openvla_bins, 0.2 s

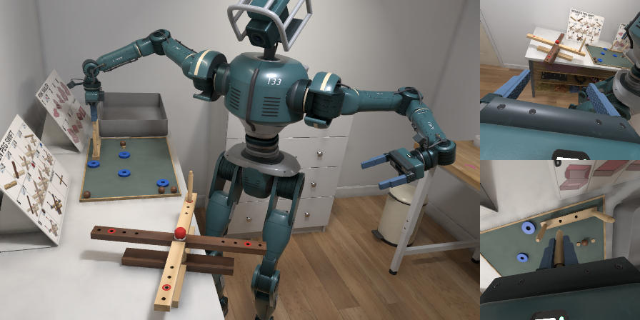R -612 -178 1635, -10 89 45, -22 -46 86, 14. L 385 42 1118, -95 31 2, -12 -45 88, 110. Base. Camera 796, 10 -89 -44

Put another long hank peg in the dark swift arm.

137 111 98 128 128 128 0 128 128 128 128 128 128 255 128 128 128
